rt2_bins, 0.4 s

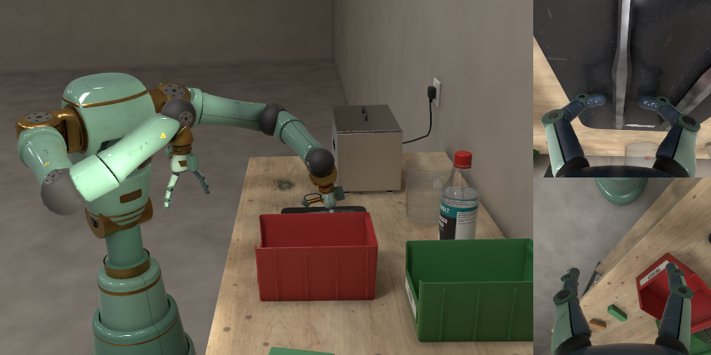R 357 -13 1094, 0 0 -100, 0 100 0, 83, tips 0 -50 96, 0 49 97. L 434 351 917, 15 15 -98, -71 71 0, 29, tips 0 20 84, 0 -19 85. Camera 1273 -592 1562, -70 61 -38, 67 74 -5

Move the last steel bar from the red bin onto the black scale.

0 128 128 128 128 128 128 0 128 128 128 128 128 128 128 127 164 128 128 128 40 128 144 137 128 106 138
